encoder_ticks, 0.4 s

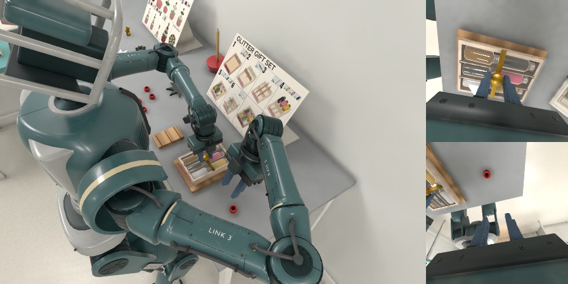R joints 90 58 -89 122 -67 102 -113, 294 -219 194, -42 0 -91, 0 -100 0, 35. L joints 74 16 -95 110 -108 87 6, 333 -6 57, 0 0 -100, 100 0 0, 26. Torso joints 400. Base. Camera 55 -528 868, 32 54 -78, 86 -51 0
3074,2704,1040,3435,1291,3206,759,35,2890,2226,965,3298,820,3035,2113,26,400,0,0,2048

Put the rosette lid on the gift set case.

3074,2704,1040,3435,1291,3206,759,35,2888,2226,965,3296,819,3033,2111,0,400,0,0,2048
